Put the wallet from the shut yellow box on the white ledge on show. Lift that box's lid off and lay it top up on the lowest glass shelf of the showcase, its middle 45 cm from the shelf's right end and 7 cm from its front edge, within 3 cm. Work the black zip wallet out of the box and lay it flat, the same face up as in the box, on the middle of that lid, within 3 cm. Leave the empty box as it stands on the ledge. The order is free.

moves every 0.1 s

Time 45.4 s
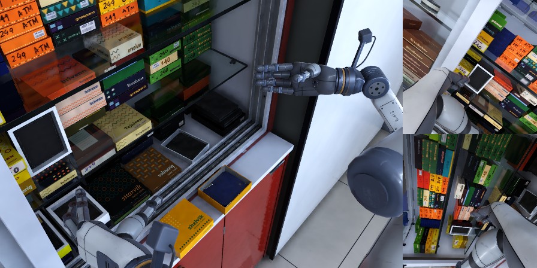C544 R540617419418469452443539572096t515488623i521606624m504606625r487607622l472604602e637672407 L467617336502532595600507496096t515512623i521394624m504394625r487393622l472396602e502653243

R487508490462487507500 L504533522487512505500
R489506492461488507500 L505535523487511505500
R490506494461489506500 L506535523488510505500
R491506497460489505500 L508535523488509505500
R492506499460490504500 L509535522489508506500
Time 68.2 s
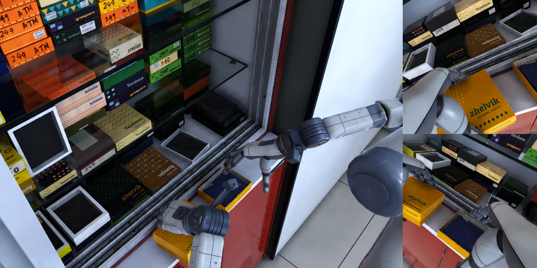C544 R527692407474594479412486546096t515488623i521606624m504606625r487607622l472604602e628644422 L489703378510598519582503443096t515511623i521391622m504393624r488394621l472393600e497679291

L500492500
L500493500
hold
hold
L500500500
Lt499488502r499505502l500501501
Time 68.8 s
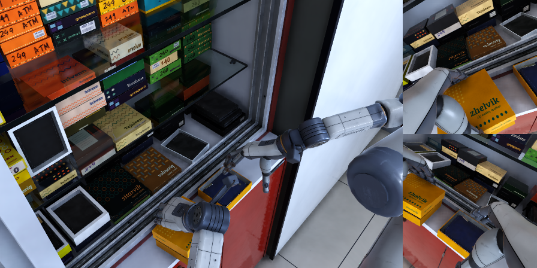C544 R527692407474594479412486546096t515488623i521606624m504606625r487607622l472604602e628644422 L489700378510598519582503443096t515510623i521391622m504392624r488393621l472393600e496678291

L500499500
R500496500e499492501 L500495500t499489502l500502501e499495500
R500488500e499485501 L500488500i500508503m501504501r500504501l500503502e499488499
R500481500e500481500 L500481500e499481500
R500476500e500478500 L500475500r501504501l500501501e499478501
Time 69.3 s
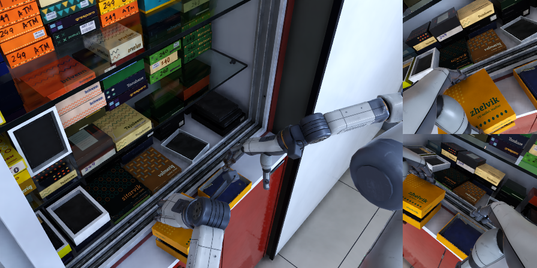C544 R527687407474594479412486546096t515488623i521606624m504606625r487607622l472604602e628639422 L489695378510598519582503443096t516510623i521390622m504392624r487393622l471394601e496674292

R500474500e500477500 L500474500m500503500l501502501e499478501
R500478500e500479500 L500478500e500479500
R500480500e500480500 L500480500e500479499
R500479500e500479500 L500480500e500479499
R500479500e500479500 L500480500e500480500
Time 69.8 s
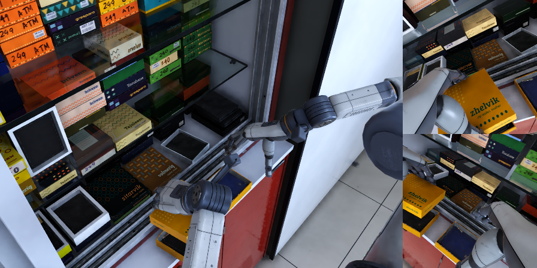C544 R527674407474594479412486546096t515488623i521606624m504606625r487607622l472604602e628627422 L489682378510598519582503443096t516510623i521390622m504392624r487393621l472394601e496662292

R500483500e500480500 L500483500e501481499
R500491500e500486500 L500490500e502486498
Le501493498
Lt497489502r500505501l499501501
hold
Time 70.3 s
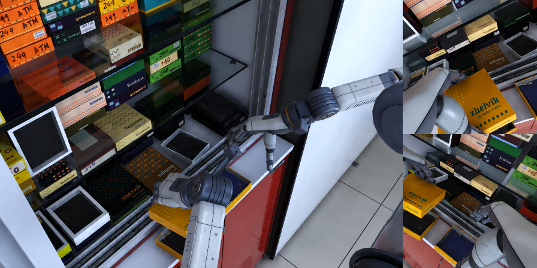C544 R527670407474594479412486546096t515488623i521606624m504606625r487607622l472604602e628621422 L489678378510598519582502443096t516510623i521390622m504392624r487393621l472394601e496656291

hold
Ll500503502
L499496502501500501500
L498490505501501501500
L496480510501503502500
L493470515502504503500
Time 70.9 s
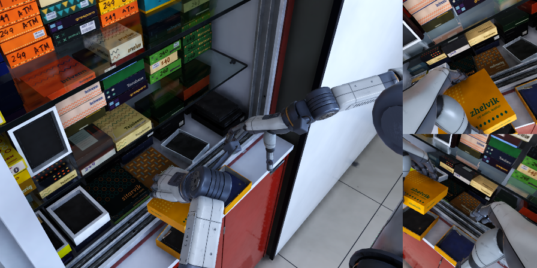C544 R527669407474594479412486546096t515488623i521606624m504606625r487607622l472604602e628621422 L488673381509598520581505441096t515511623i521391622m504393624r487394621l471395602e495654294

L491463519503504503500
L490458521503505504500
L487458524503505504500
L483461527503505503500
L477469531502504502500
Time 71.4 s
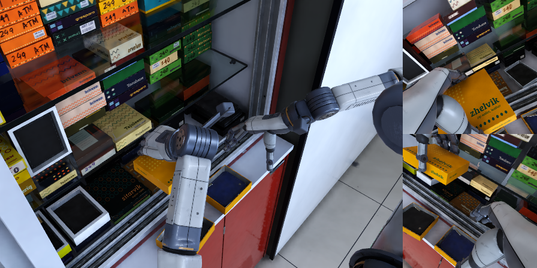C544 R527669407474594479412486546096t515488623i521606624m504606625r487607622l472604602e628621422 L481652393505597524575513435096t515511623i521391622m504393624r487394621l471395602e491644307

L471480533501503501500
L467491535500501500500
L464499535499500499500
L465504532499500499500
L469505528
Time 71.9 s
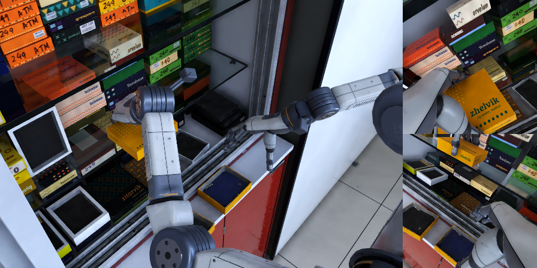C544 R527669407474594479412486546096t515488623i521606624m504606625r487607622l472604602e628621422 L463647411507597522573510432096t515511623i521391622m504393624r487394621l471395602e492631323

L473504525500499500500
L477507521500499500500
L481512517500500500500
L487515510t497489501i500507502r501505502l501501501
L493515505500499501500
